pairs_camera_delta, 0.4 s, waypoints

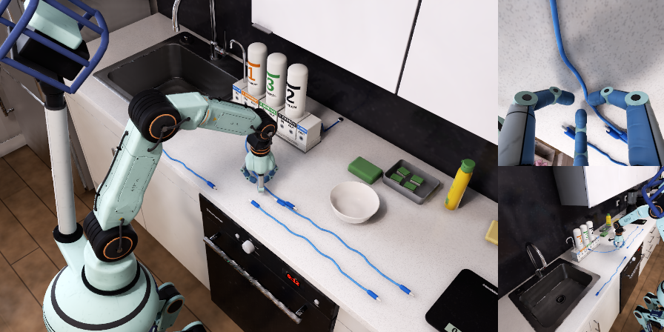R 34 59 1583, 0 71 71, 89 32 -32, 23, tips 0 -19 133, 17 10 132, -17 10 132. Base. Camera 2080, 0 -71 -71

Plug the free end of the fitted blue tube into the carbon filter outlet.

position x=+76 y=+7 z=+4 rotation rx=-0.1 ry=+3.8 rz=+3.5 index index_x=+0 index_y=+0 index_z=+0 middle middle_x=+0 middle_y=+0 middle_z=+0 | base forward=+0 left=+0 turn_left=+0.0
